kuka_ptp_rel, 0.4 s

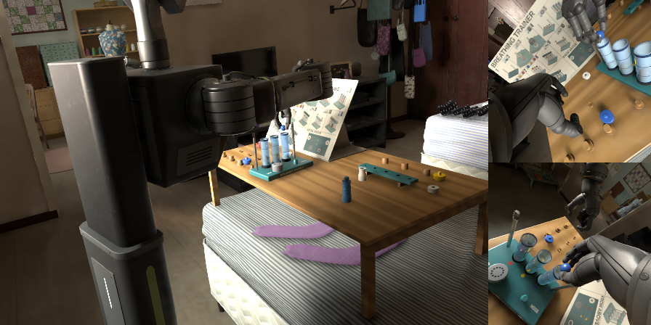R joints 91 -1 -95 47 122 -61 -51, 582 121 366, 0 0 -100, -2 100 0, 16, tips 13 25 105, 20 54 105, 5 54 105, -8 34 53, -18 33 48. L joints 112 65 -123 108 77 -41 30, 541 277 351, 0 0 -100, -94 34 0, 24, tips 13 -14 90, 13 -64 91, 5 -37 62, -8 -34 56, -18 -33 50. Torso joints 673. Base. Camera -429 -802 698, 63 71 -31, 72 -68 -10

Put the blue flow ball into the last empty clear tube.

R: PTP_REL {A1 -0.09, A2 0.21, A3 0.02, A4 0.18, A5 -0.08, A6 0.04, A7 -0.05}
R: GRIP(12.4)
L: GRIP(23.9)
